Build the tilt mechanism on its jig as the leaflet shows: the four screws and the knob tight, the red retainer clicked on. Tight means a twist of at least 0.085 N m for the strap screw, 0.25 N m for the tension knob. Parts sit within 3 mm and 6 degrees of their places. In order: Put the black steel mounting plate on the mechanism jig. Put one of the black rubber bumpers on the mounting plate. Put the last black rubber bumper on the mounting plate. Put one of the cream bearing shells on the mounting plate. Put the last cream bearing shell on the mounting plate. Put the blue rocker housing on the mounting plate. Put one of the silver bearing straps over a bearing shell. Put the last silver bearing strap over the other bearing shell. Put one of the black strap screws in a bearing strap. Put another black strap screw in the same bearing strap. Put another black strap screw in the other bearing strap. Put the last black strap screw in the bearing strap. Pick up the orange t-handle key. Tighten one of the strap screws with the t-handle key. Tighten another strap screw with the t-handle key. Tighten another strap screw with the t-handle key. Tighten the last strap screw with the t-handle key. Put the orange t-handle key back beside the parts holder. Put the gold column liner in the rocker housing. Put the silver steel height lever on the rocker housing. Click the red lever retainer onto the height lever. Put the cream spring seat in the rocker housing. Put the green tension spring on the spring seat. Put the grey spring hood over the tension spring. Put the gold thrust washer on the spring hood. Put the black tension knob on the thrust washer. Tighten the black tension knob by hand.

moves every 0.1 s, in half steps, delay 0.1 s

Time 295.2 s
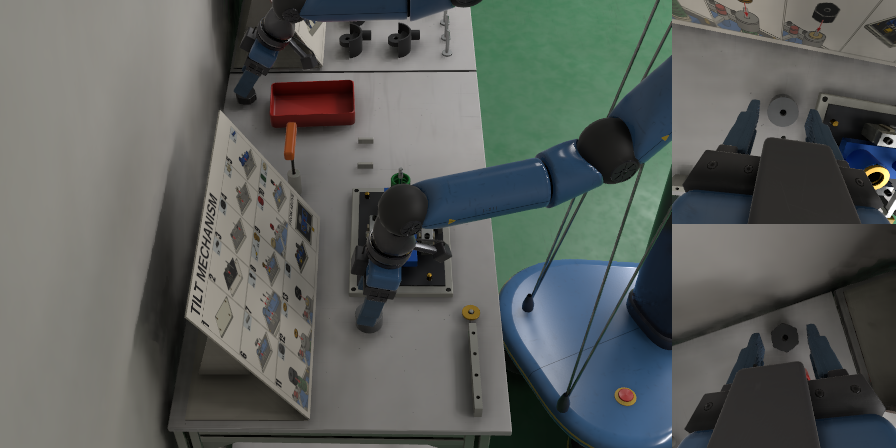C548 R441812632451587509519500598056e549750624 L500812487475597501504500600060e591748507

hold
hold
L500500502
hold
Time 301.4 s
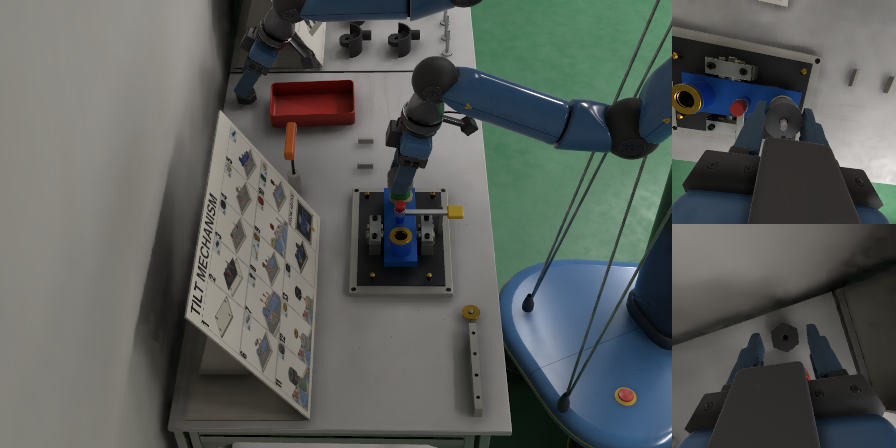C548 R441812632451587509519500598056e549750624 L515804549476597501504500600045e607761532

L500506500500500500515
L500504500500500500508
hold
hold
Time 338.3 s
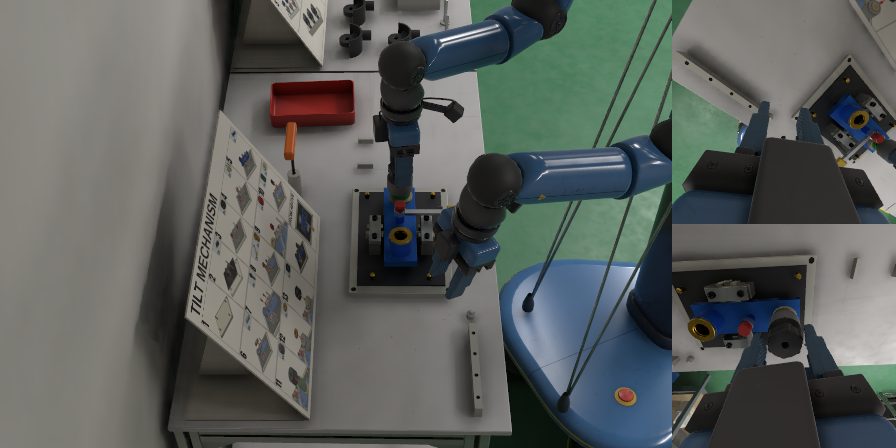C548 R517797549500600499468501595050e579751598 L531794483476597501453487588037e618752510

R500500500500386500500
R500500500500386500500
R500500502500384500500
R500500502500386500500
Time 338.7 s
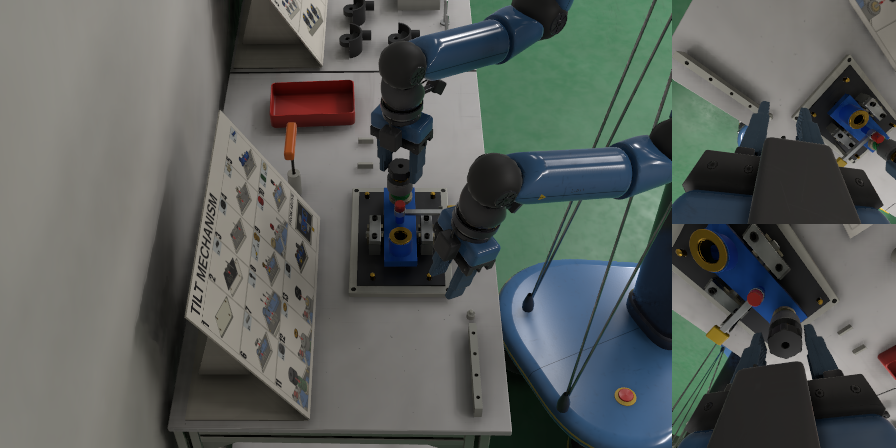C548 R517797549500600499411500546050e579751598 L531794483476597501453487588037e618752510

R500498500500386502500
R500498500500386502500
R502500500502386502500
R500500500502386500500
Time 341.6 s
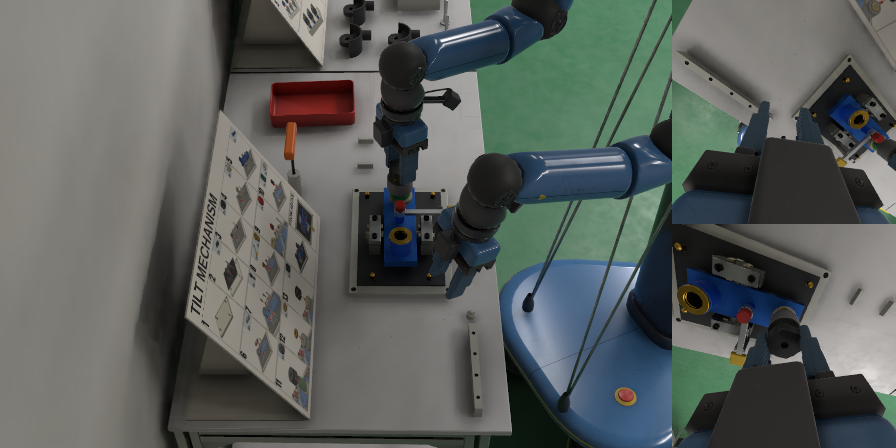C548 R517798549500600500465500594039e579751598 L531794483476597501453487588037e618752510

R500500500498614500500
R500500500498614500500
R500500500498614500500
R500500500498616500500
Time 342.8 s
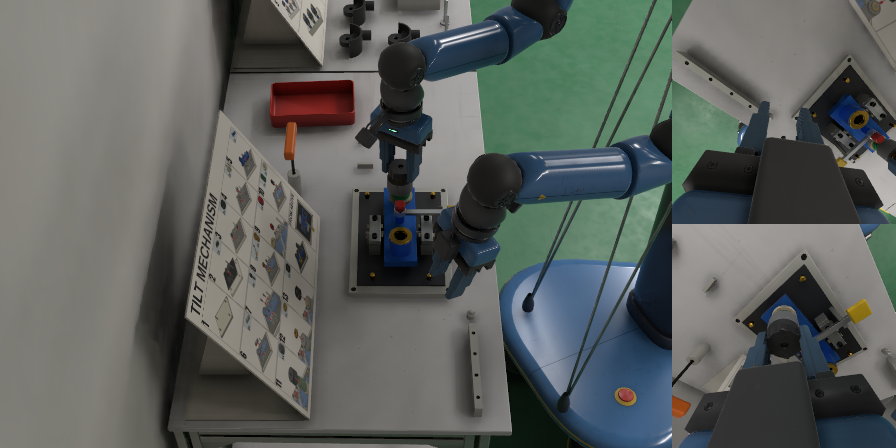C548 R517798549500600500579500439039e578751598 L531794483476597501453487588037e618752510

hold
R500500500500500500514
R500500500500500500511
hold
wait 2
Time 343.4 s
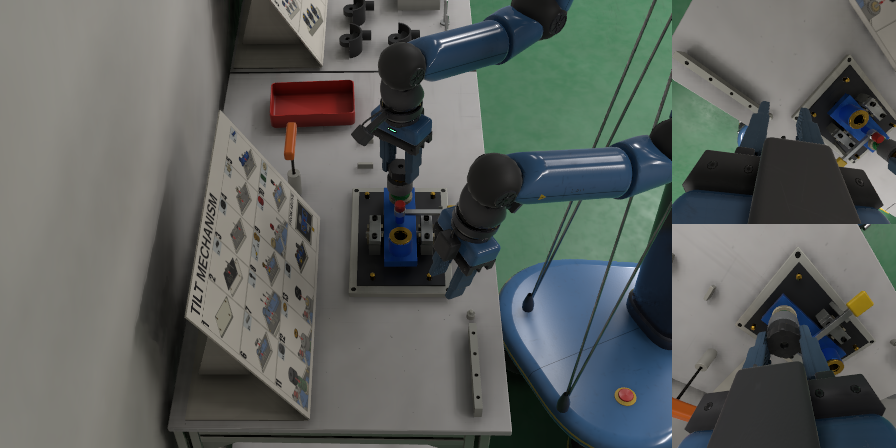C548 R517798549500600500578500437041e578751598 L531794483476597501453487588037e618752510

hold
R502498500500492500500
R502498500500454500500
R500500500500412500500
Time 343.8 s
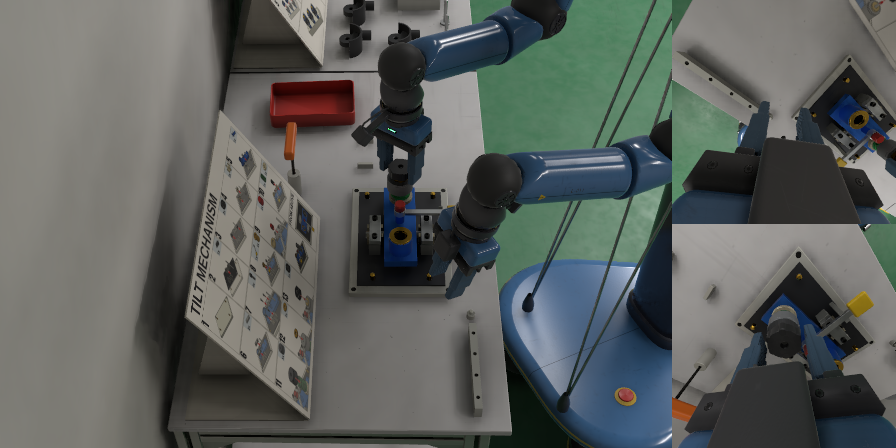C548 R517798549500600500583500444050e578751598 L531794483476597501453487588037e618752510

R500500500500394500500
R500498500500390500500
R500500500500390500500
R500500500498390500500
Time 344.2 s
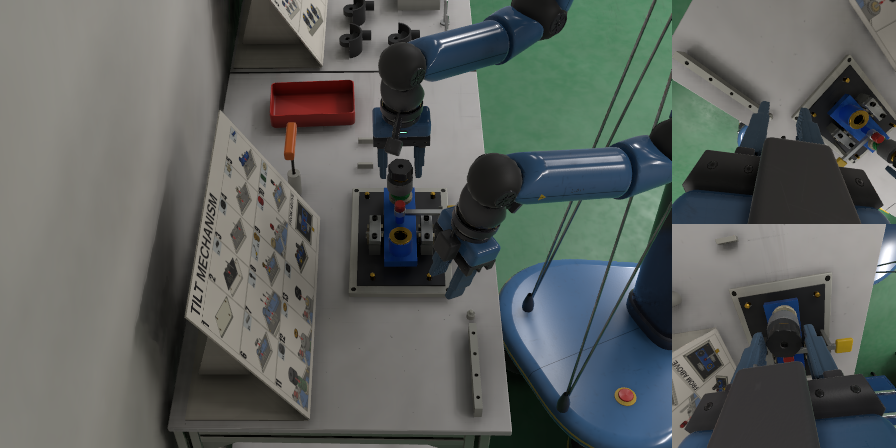C548 R517798549500600500598500520050e578751598 L531794483476597501453487588037e618752510

R502500500498390500500
R502498500500390502500
R500498500500390502500
R500500500500390500500
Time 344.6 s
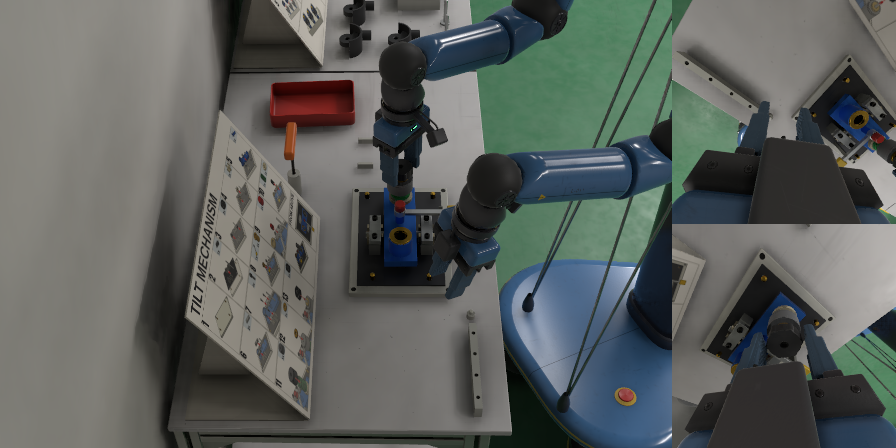C548 R517798549499600499549501587050e579751598 L531794483476597501453487588037e618752510

R500500500500390500500
R500498500500390500500
R500498502502390500500
R500500502502390502500
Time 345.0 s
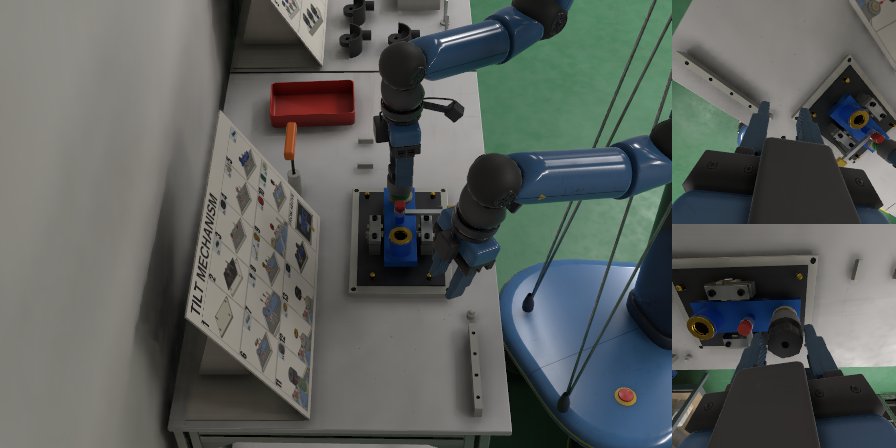C548 R517798549500600499477501597050e579751598 L531794483476597501453487588037e618752510

R500500500500390502500
R502500500500390500500
R500500500500390500500
R500498500500390500500
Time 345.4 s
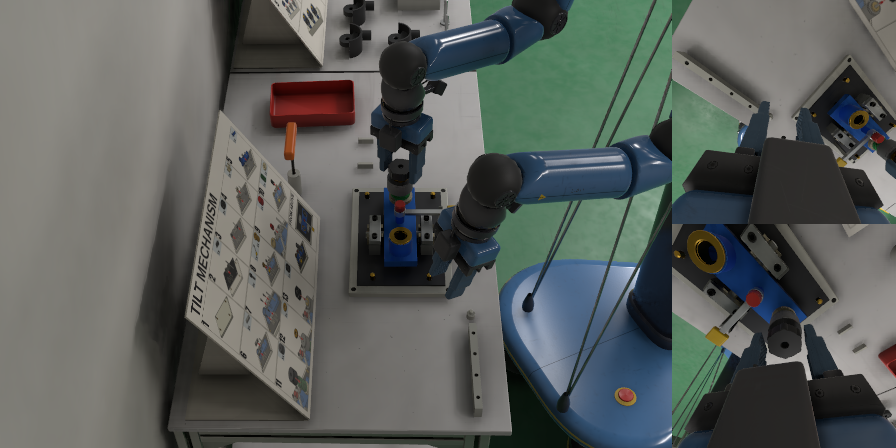C548 R517798549500600499408500538050e579751598 L531794483476597501453487588037e618752510

R500498500500390500500
R500500500500398500479
R500500500500438500500
R500500500500478502500
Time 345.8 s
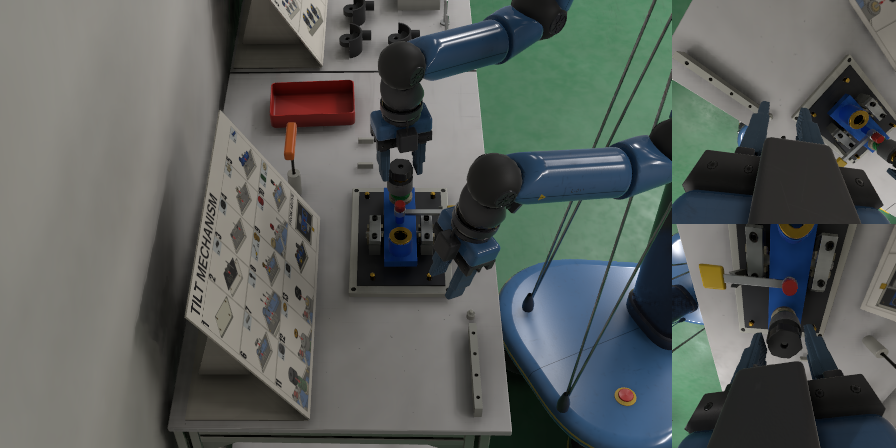C548 R517798549500600499407500463050e578751598 L531794483476597501453487588037e618752510

hold
hold
hold
R502498500500508500500
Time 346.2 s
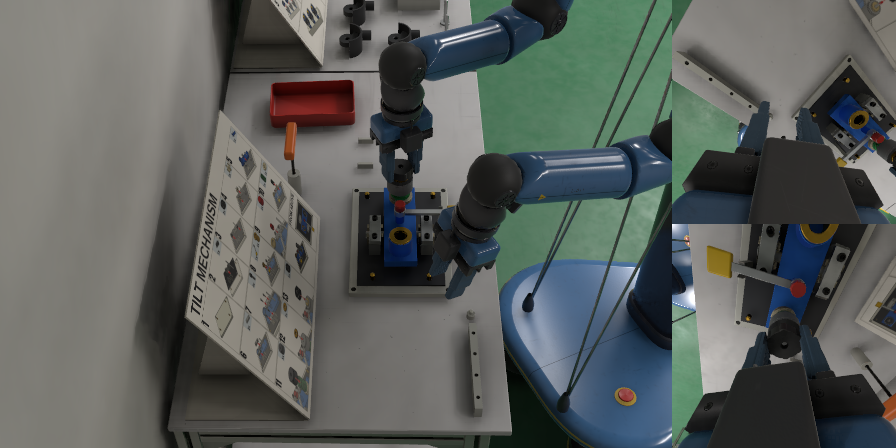C548 R517798549500600499409500459040e579751598 L531794483476597501453487588037e618752510

R502498500500546500500
R500498500500584500500
R502498502500600498500
R502498502500604498500
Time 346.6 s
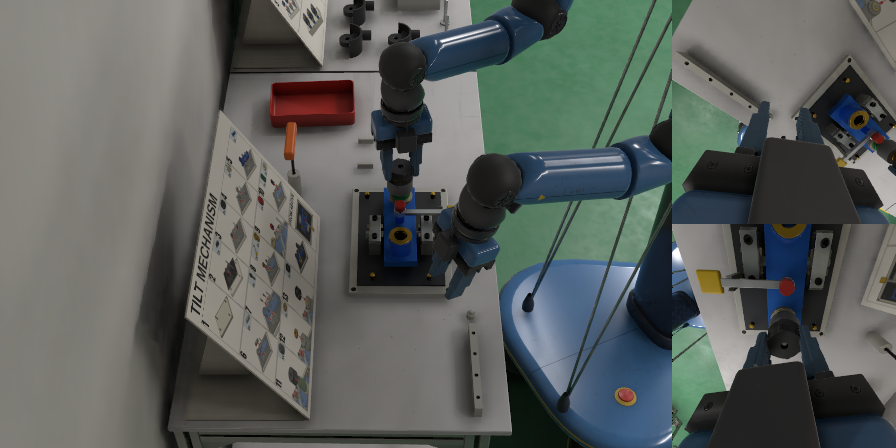C548 R517798549500600500400500501038e579751598 L531794483476597501453487588037e618752510

R502498500500604498500
R502498500498604498500
R502498500498604500500
R502498500498604500500
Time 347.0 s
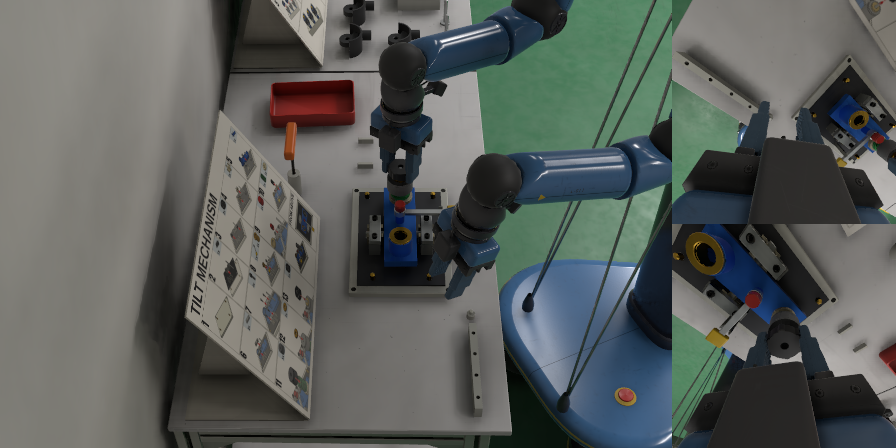C548 R516798549499600500432500573038e579751598 L531794483476597501453487588037e618752510

R502498500498604500500
R502498500498606500500
R502498500498606500500
R502498500498604500500
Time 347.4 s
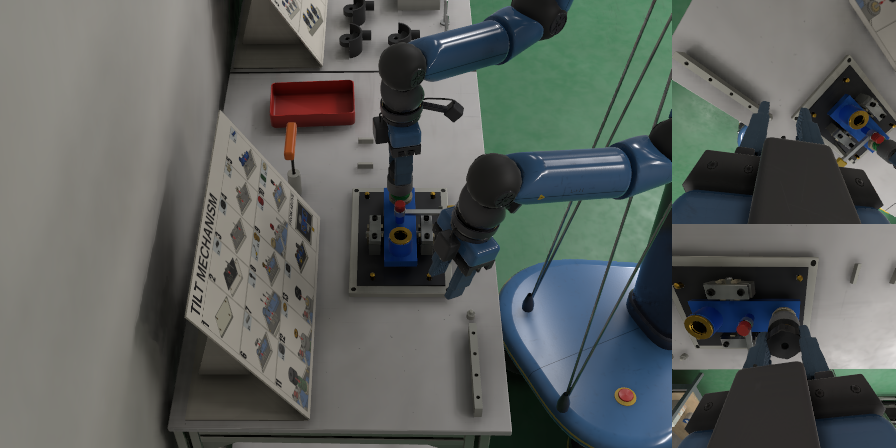C548 R516798549500600500495500600038e579751598 L531794483476597501453487588037e618752510

R502498500498604500500
R502498498498604500500
R502498498498606500500
R502498498498598500500
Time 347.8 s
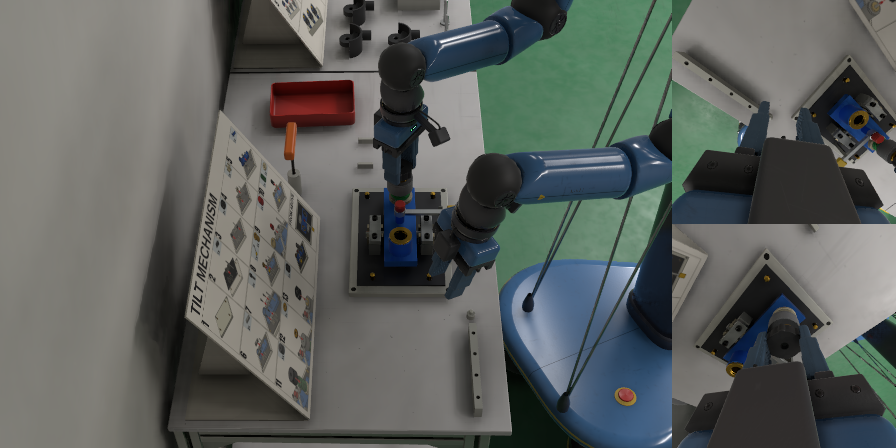C548 R516798549500600500568500573038e578751598 L531794483476597501453487588037e618752510

R502498498498560500500
hold
R502498498498504502500
hold
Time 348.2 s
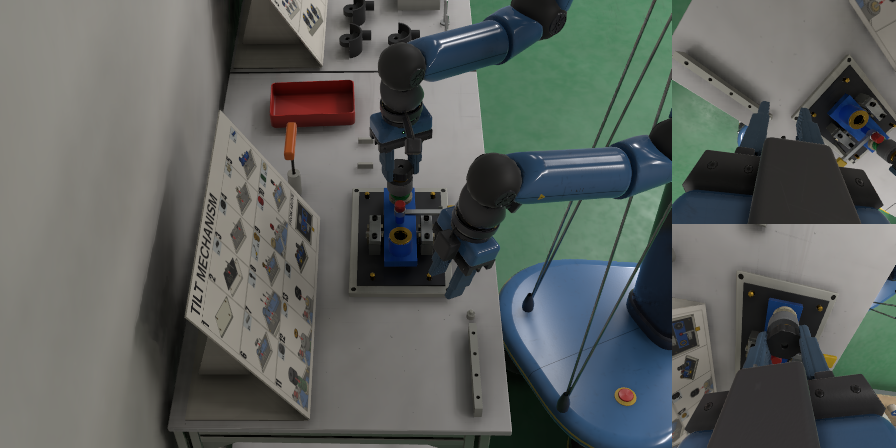C548 R516798549500600500594500535038e578751598 L531794483476597501453487588037e618752510

hold
R500498498498548502500
R500498498498586502500
R500498498498562502500
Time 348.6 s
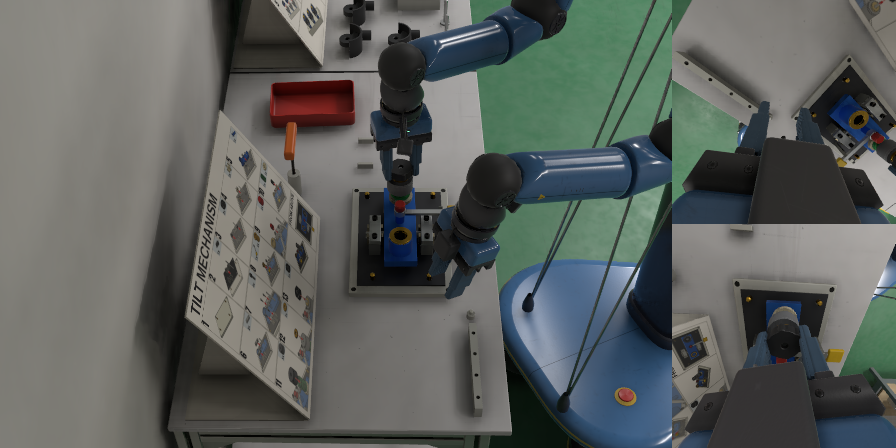C548 R517798549500600500600500503038e578751598 L531794483476597501453487588037e618752510

R500498498498524502500
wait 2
R500498498500502502514
R500498498500502502512
hold
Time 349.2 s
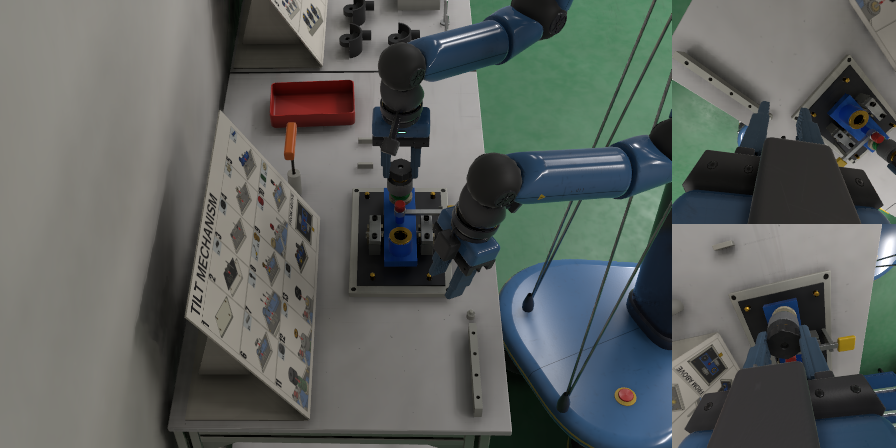C548 R517798549500600500600500493038e578751598 L531794483476597501453487588037e618752510

hold
hold
hold
R500498502
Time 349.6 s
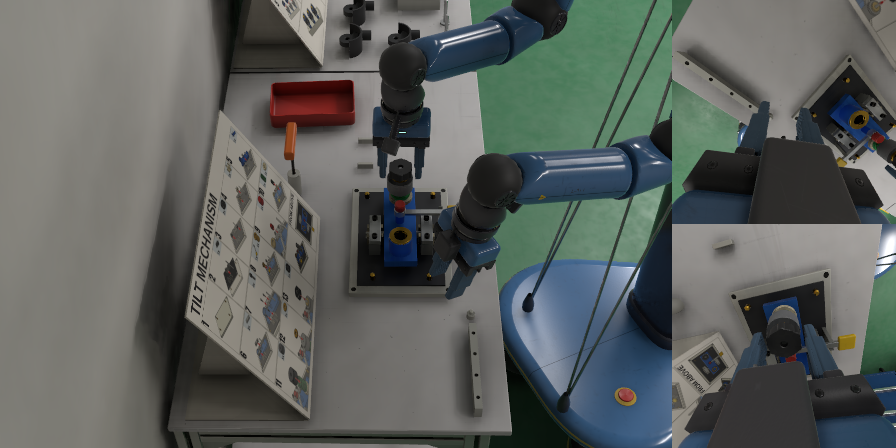C548 R517798549499600500600501493050e579751598 L531794483476597501453487588037e619752510

R500484502
R500468504500498500500
R495462514500492500500
R489466532500484500512
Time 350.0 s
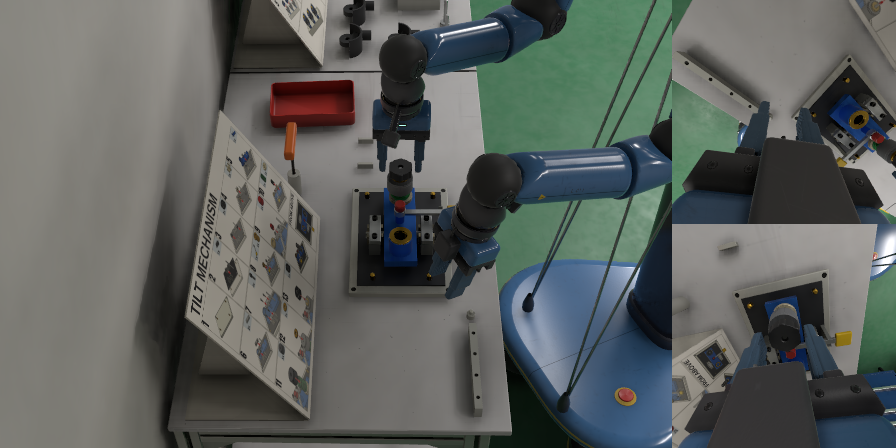C548 R516793549499600500600501494050e578751598 L531794483476597501453487588037e618752510

R475480561500466500500
R462494586500448498500
R458500600500442498500
R460502598500444500500
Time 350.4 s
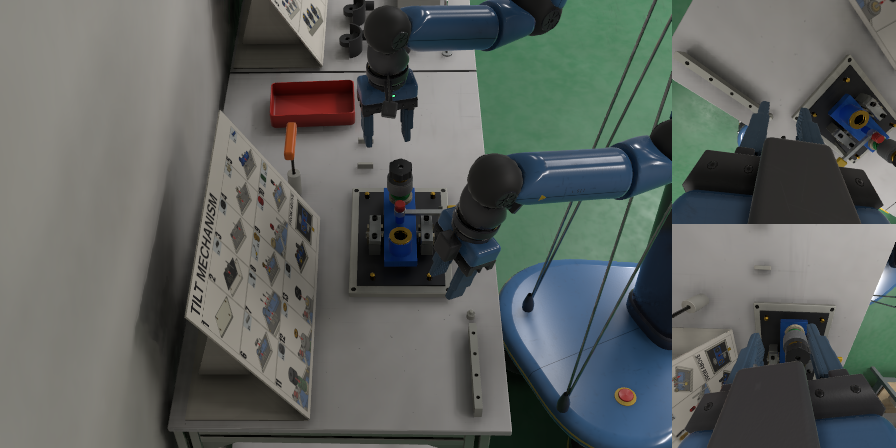C548 R510790564500600499597500524062e577751602 L531794483476597501453487588037e618752510

R469500573502458502500
R482498543502474500500
R493498520502488500500
hold
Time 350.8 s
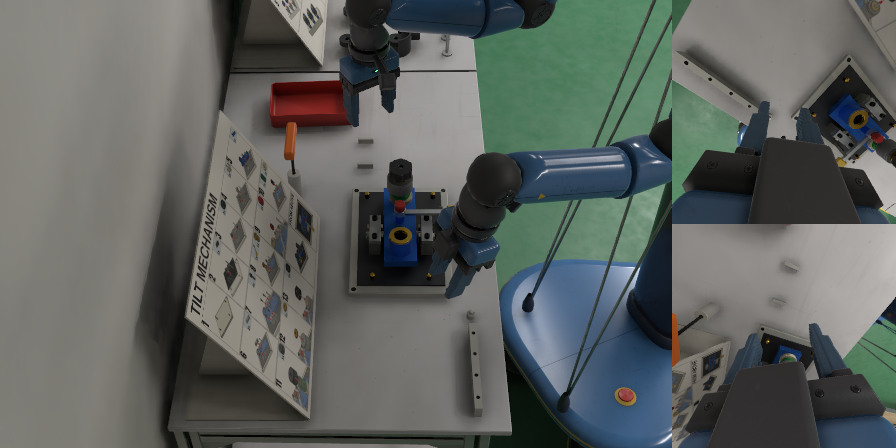C548 R504790579500600500587500550062e575752608 L531794483476597501453487588037e618752510

R500500500500500500500
hold
hold
hold
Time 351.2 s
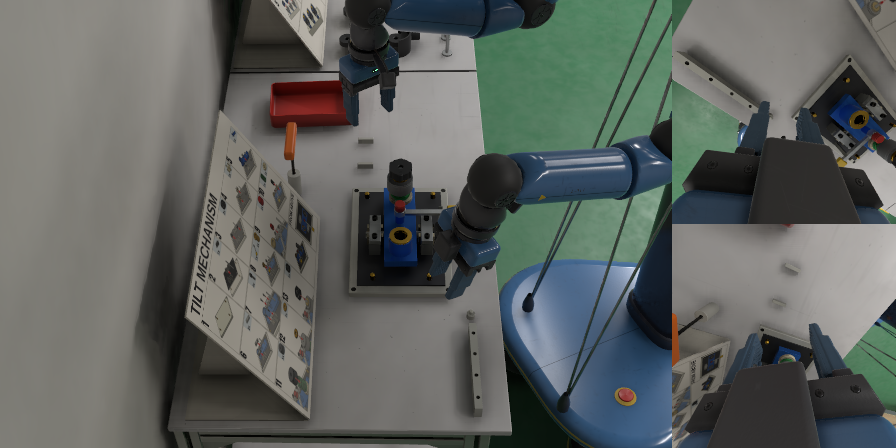C548 R504790579500600500586500550062e575752608 L531794483476597501453487588037e618752510

hold
hold
hold
hold
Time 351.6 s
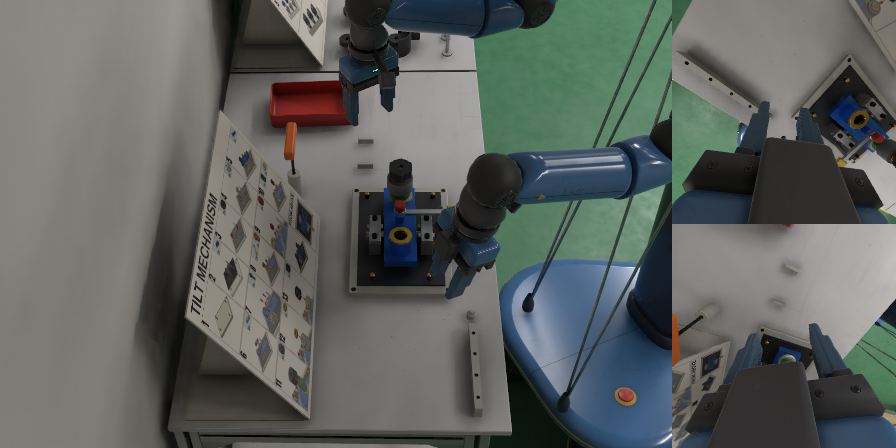C548 R504790579500600500587500550062e575752608 L531794483476597501453487588037e618752510

hold
hold
hold
hold
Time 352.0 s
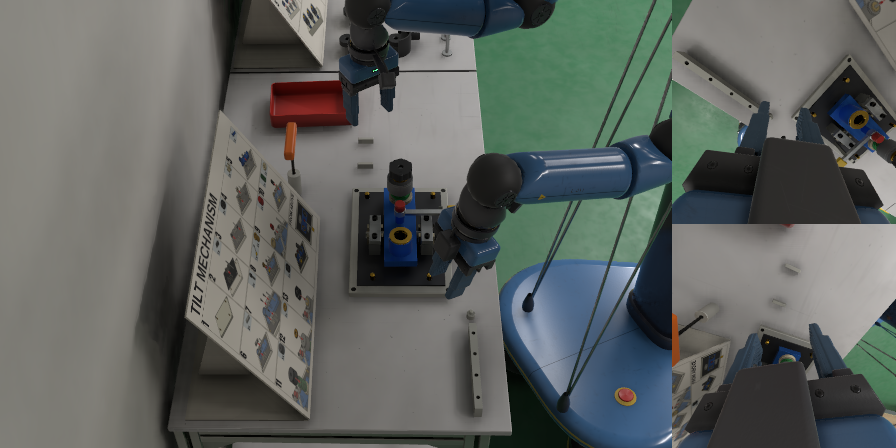C548 R504790579500600500587500550062e575752608 L531794483476597501453487588037e618752510

done
